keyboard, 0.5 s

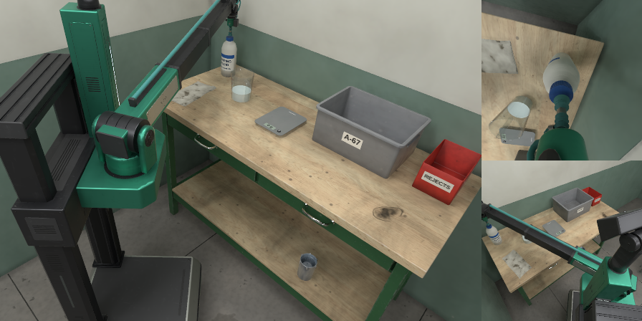R -12 714 1997, 0 100 0, 31 0 95, 0. Camera 1848, 4 62 78, 100 -6 0

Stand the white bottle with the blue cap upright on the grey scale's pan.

> f11
